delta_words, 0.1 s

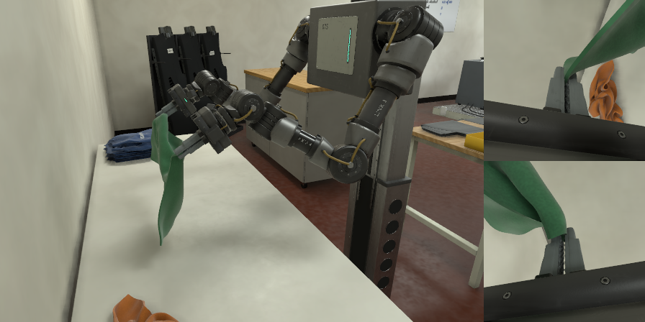R -302 288 1206, -82 50 -28, -47 -87 -16, 4. L -161 288 804, -82 50 -29, 47 86 17, 3. Base. Camera 1446, -1 36 93, 100 2 0

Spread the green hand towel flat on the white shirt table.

R left 9 down 1 away 1 tipaway 0 close 4 L left 9 near 2 tipaway 0 close 1 B500500500
